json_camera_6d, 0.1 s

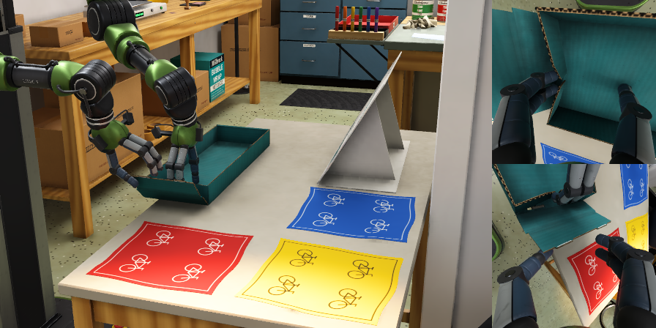R -228 23 1525, 62 75 21, 68 -39 -62, 64, tips 0 -41 145, 12 40 147, -12 40 147. L -150 43 1638, -6 99 12, 32 -9 94, 92, tips 0 78 144, 12 -31 146, -12 -32 147. Base. Camera 621, -1 -94 -34
{"right": {"position": [-0.228, 0.023, 1.525], "rotation": [0.382, -0.531, 0.756, 0.683, -0.389, -0.618], "gripper": 0.064, "thumb": [0.000, -0.041, 0.145], "index": [0.012, 0.040, 0.147], "middle": [-0.012, 0.040, 0.147]}, "left": {"position": [-0.150, 0.043, 1.638], "rotation": [-0.945, -0.096, 0.313, 0.321, -0.092, 0.942], "gripper": 0.092, "thumb": [0.000, 0.078, 0.144], "index": [0.012, -0.031, 0.146], "middle": [-0.012, -0.032, 0.147]}, "base": [0.000, 0.000, 0.000]}

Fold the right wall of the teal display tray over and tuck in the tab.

{"right": {"position": [-0.227, 0.023, 1.526], "rotation": [0.383, -0.531, 0.756, 0.683, -0.388, -0.619], "gripper": 0.064, "thumb": [0.000, -0.041, 0.145], "index": [0.012, 0.041, 0.147], "middle": [-0.012, 0.041, 0.147]}, "left": {"position": [-0.150, 0.035, 1.643], "rotation": [-0.936, -0.111, 0.334, 0.321, 0.122, 0.939], "gripper": 0.077, "thumb": [0.000, 0.074, 0.146], "index": [0.012, -0.032, 0.147], "middle": [-0.012, -0.031, 0.146]}, "base": [0.000, 0.000, 0.000]}
